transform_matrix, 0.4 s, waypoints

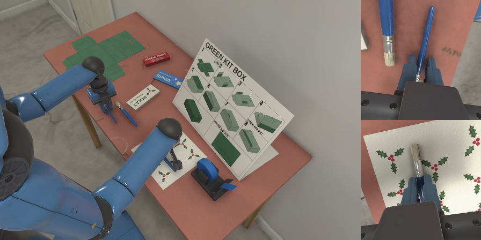R 417 -29 18, 0 26 -96, 100 2 0, 12. L 364 276 14, 0 0 -100, -100 7 0, 18. Camera 164 -470 919, 36 46 -81, 79 -61 0
right matrix: -0.020 1.000 -0.005 0.417 0.964 0.021 0.264 -0.029 0.264 0.001 -0.964 0.018; gripper: 0.012
left matrix: -0.066 -0.998 -0.002 0.364 -0.998 0.066 -0.001 0.276 0.001 0.002 -1.000 0.014; gripper: 0.018

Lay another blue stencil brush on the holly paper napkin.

right matrix: -0.020 1.000 -0.006 0.417 0.964 0.021 0.264 -0.029 0.264 0.000 -0.965 0.017; gripper: 0.009
left matrix: -0.066 -0.998 -0.001 0.364 -0.998 0.066 -0.001 0.277 0.001 0.001 -1.000 0.014; gripper: 0.012
